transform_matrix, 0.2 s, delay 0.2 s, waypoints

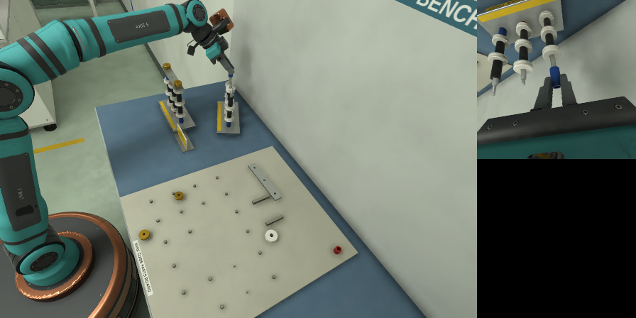R 892 6 195, 49 -39 -78, 61 79 0, 16. Base. Camera 304 -654 701, 48 45 -75, 76 -64 10
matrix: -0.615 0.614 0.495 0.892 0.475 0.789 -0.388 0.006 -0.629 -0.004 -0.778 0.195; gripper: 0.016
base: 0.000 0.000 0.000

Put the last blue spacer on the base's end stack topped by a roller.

matrix: -0.615 0.615 0.494 0.892 0.478 0.789 -0.387 0.006 -0.627 -0.002 -0.779 0.167; gripper: 0.000
base: 0.000 0.000 -0.001
